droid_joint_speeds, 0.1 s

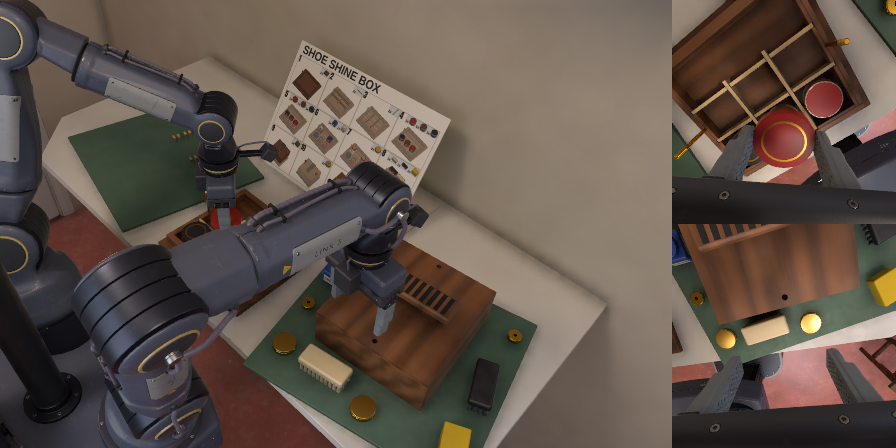R joints 10 -6 2 104 -20 81 2, 332 -333 1124, 0 0 -100, -10 -100 0, 80. L joints -31 26 7 104 -21 65 7, 375 25 1037, 0 0 -100, -66 -75 0, 56. Torso joints 530. Base. Camera -108 -627 1825, 55 44 -71, 66 -75 5

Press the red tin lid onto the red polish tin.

[0.00, 0.00, 0.00, 0.00, 0.00, 0.00, 0.00, 0.27, -0.25, 0.30, 0.09, -0.11, 0.02, 0.00, 0.27, 0.57, 0.000, 0.000, 0.000, 0.00]
